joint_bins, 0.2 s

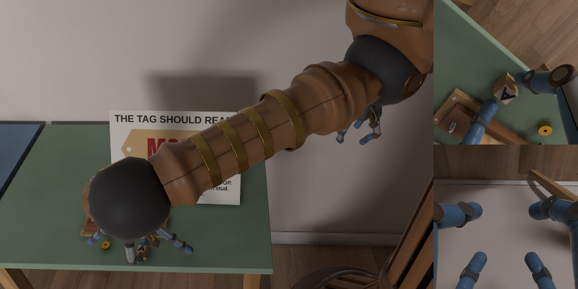R joints 87 54 -134 142 28 -91 59, 366 -209 99, 16 2 -99, 98 13 16, 90, tips 0 -55 179, 54 0 179, 0 55 179, -54 0 179. L joints 86 86 -132 102 75 -51 -21, 448 595 35, 0 0 -100, -72 69 0, 40, tips 0 30 179, 139 0 164, 0 -30 178, -146 0 157. Torso joints 523. Base. Camera -194 789 973, 61 -45 -66, -61 -79 -3

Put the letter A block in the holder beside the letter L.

128 128 128 128 128 128 128 118 128 128 128 128 128 128 128 128 128 128 128 128 128 128 128 128 128 128 128 46 128 124 128 129 128 127 128 131 128 128 128 128 128 128 128 128
